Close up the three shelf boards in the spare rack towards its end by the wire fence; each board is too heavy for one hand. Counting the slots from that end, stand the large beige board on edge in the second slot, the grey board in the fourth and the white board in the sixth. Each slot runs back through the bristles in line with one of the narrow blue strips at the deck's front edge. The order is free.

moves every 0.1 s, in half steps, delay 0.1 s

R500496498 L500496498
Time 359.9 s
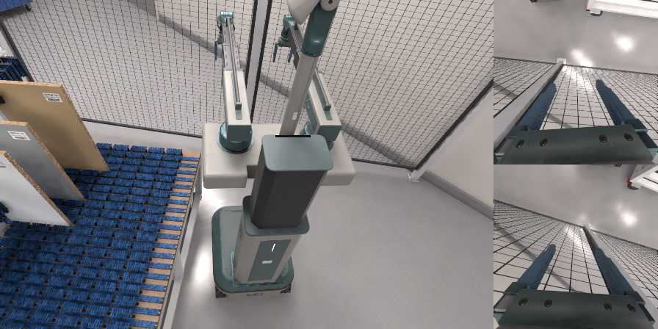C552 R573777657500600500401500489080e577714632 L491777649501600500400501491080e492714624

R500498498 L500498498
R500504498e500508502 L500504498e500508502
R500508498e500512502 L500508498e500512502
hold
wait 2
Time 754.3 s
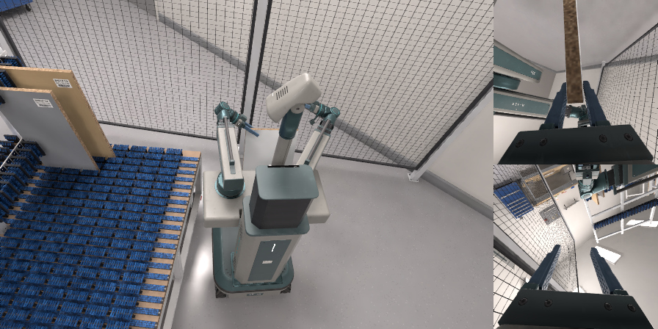C552 R584783583404477513499454411060e634797553 L545829557585550483500534594026e495797543

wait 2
L497502493500502502500
L498506491501502504500
L496514491500504508500
L494520490499504512500
L492526492500506516500
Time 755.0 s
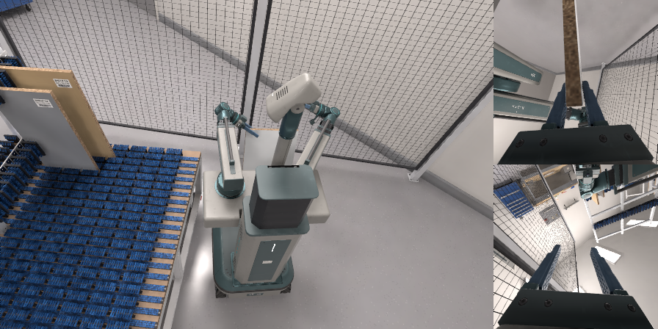C552 R584783583404477513499454411060e634797553 L544831556583554482499533594026e496797543

L490528491500506516500
L490528491502506519500
L492528492502504519500
L492524492500504516500
L492520492501504515500
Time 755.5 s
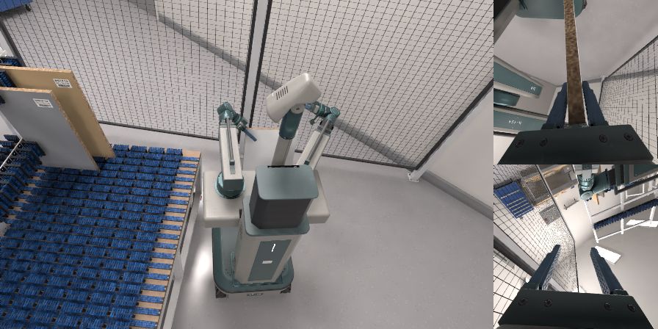C552 R584783583404477513499454411060e634797553 L542839555573566479498532595026e499797543

L493516494501502513500
L497510493500502508500
hold
hold
hold
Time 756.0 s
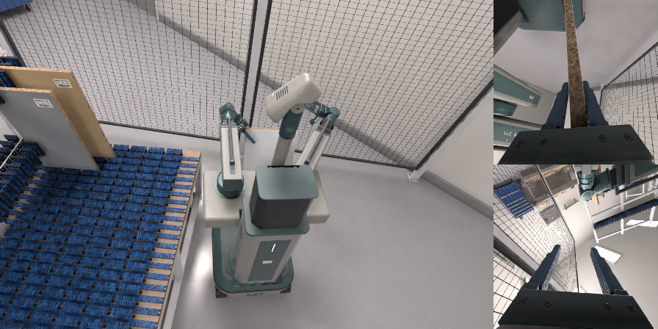C552 R584783583404477513499454411060e634797553 L541842554568571479497531595026e501797543

R500492498 L499492496
R500480498e500482500 L499480496e501482502
R499462498e500466500 L499462498e500466502
R499450496e498456500 L500448498e499456504
R499446496e500452500 L499444498e499452504
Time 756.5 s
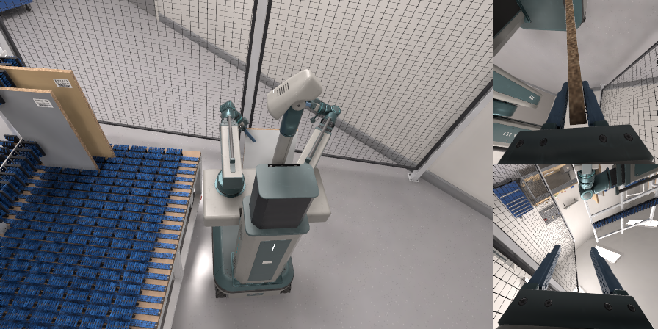C552 R584777583404477513499454411060e634791553 L541836554567571478497532595026e501791543

R500454498e500456500 L499454498e500456502
R499470498e500472500 L499470498e501472502
R499488498
hold
hold
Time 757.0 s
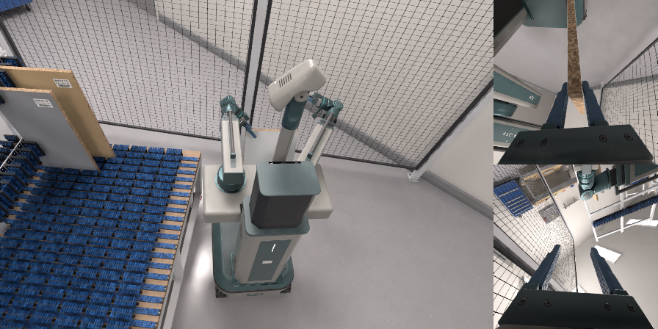C552 R584771583404477513499454411060e634785553 L541830554567571479497531595026e501785543

R491506496501498496510 L499500496500502502500
R481516494504498491500 L499502494499502504500
R471526491506496485500 L499506494501502506500
R462534487506494481500 L497510495500504510500
R455546483510490476500 L497514495499504512500
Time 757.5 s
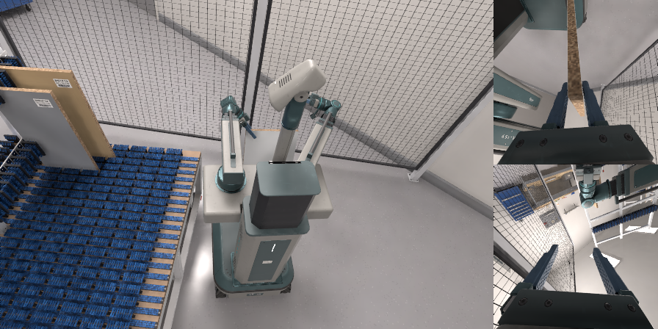C552 R579777582401486509498457410070e630785553 L541831554564573478497531595026e502785543

R448556478511488472500 L497518495499504514500
R448562476513486470500 L496520493500504516500
R449564472514486468500 L496520493500506518500
R456564469514484468500 L496518493499506520500
R459564466515482469500 L495518495499506520500
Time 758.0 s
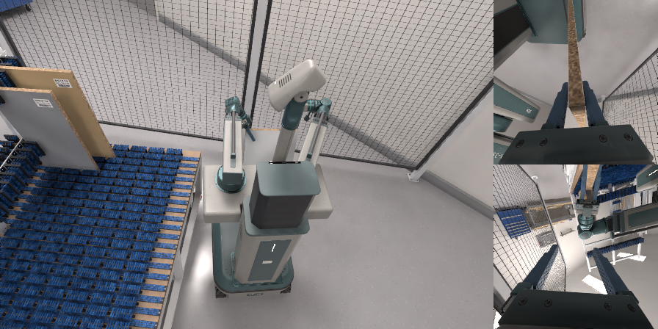C552 R566793575401511497500468405070e620785554 L540837553552582476496531595026e507785543

R465562465515480471500 L495516495500506518500
R471562465515480471500 L495516495498506518500
R488562471509484469500 L497514495498506516500
R507562479505490468500 L497512497501504515500
R518562484503492468500 L497508497501504513500
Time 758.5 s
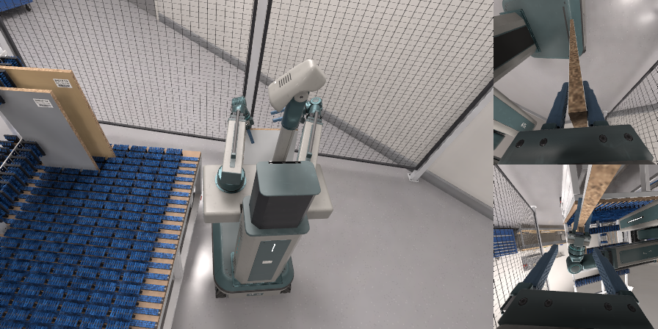C552 R561809568409537484507477403070e613785553 L539841553537589473496531595026e513785545

R524560483503492468500 L497506497501504513500
R526558484501492467500 L499504498
R530556484501494467500 L499502498501500506474
R534554485501492467500 L500500500501498502500
R537550482501492467500 L500498502502496500500
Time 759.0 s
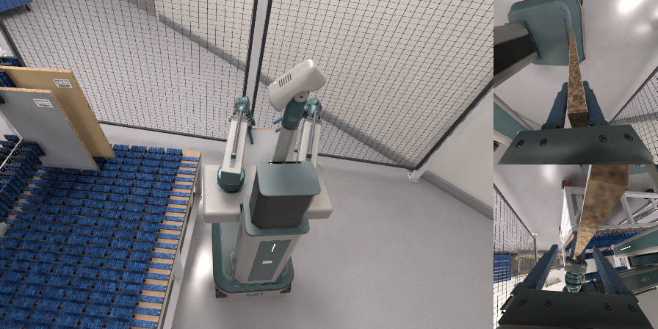C552 R568824564424562479507477403070e611785553 L538843553531591472495531595026e516785545

R539546482499492467500 L500498502502496500500
R541542481499492467500
R545540484497492469500
R549536483497492469486
R551532483497492469500
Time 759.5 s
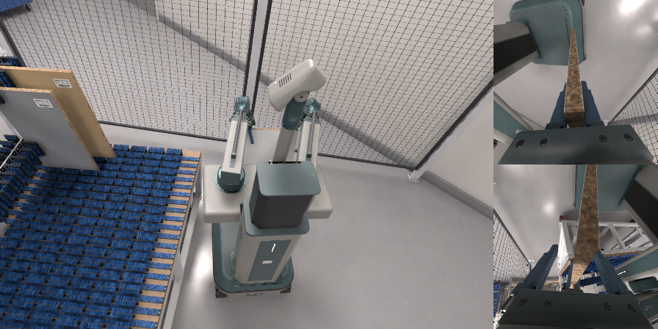C552 R580836560446580474507473404070e609785552 L538842553531591471494532595019e516785546

R549528483497490469500
R542520485498492475500
R531512489498494481500
R518506494
hold
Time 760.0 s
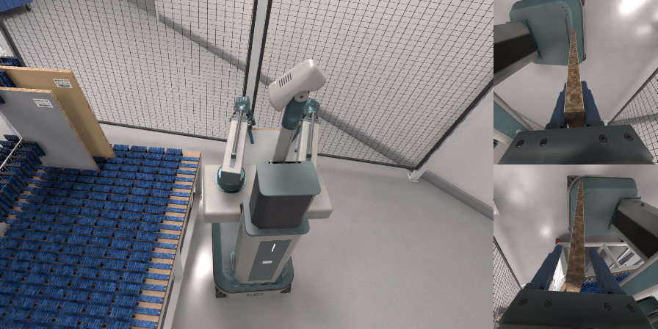C552 R590841557464588469507470405056e607785552 L538842553531591471494532595019e516785546

hold
hold
R499498498500500500460
R499498498500500500460
R499498498500500500460
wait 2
R500498498500500500460
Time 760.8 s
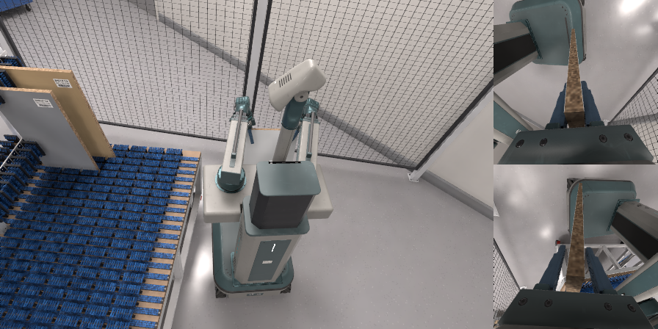C552 R590841557465588469507470405026e607785552 L538842553531591471494532595019e516785546

hold
hold
hold
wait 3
R500496498 L497498503
R500488498e501488494 L497488503e497488495
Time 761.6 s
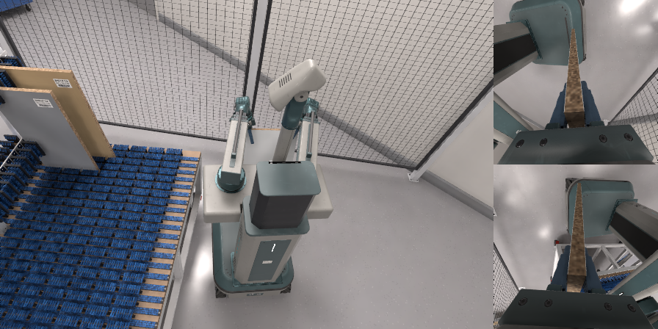C552 R590840557465588468508469405019e607785553 L538842553531591471494532595019e516785546

R500478498e501478494 L498478501e499478496
R501474496e500478498 L499476498e499478498
L499482496
R503484497 L499486498
R502490500 L498490501
